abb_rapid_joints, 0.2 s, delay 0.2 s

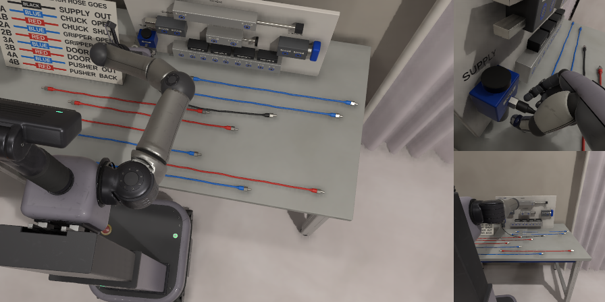R joints 87 20 74 87 52 97 1, 577 -66 891, 58 6 -81, -8 -99 -14, 15, tips 12 20 104, 12 59 105, 5 36 61, -8 34 54. Torso joints 778. Base. Camera -178 -425 2281, 30 4 -95, 9 -100 -2
MoveAbsJ [86.9,19.7,73.9,87.1,51.7,96.8,0.6], vmax, fine, tool0;
g_MoveTo 14.6;
Set_thumb [12.0,20.2,104.4];
Set_index [12.3,59.1,104.9];
Set_middle [5.2,35.8,60.7];
Set_ring [-8.3,33.9,53.8];
Set_torso [777.8];
Set_base [0.0,0.0,0.0];

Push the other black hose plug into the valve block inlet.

MoveAbsJ [90.6,24.3,74.3,96.2,56.0,103.4,5.9], vmax, fine, tool0;
g_MoveTo 15.0;
Set_thumb [12.0,20.1,104.7];
Set_index [12.2,58.9,104.9];
Set_middle [5.2,36.8,61.7];
Set_ring [-8.3,33.7,55.2];
